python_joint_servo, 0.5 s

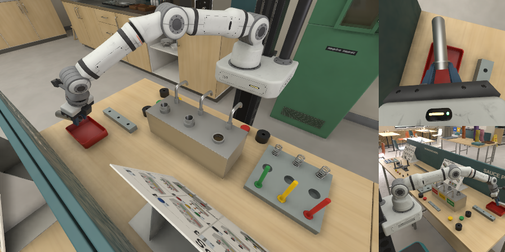R joints 22 73 42 -26 49 62, 786 -376 86, 16 -43 -89, -94 -35 0, 31. Torso joints 580. Base. Camera 903 322 556, -55 -46 -70, -63 78 -2
arm.servo_j([0.386, 1.281, 0.728, -0.462, 0.857, 1.089])
arm.gripper.move(0.031)
torso.move(0.580)
base.move(0.000, 0.000, 0.000)

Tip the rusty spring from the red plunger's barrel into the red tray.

arm.servo_j([0.366, 1.307, 0.792, -0.725, 0.734, 1.333])
arm.gripper.move(0.000)
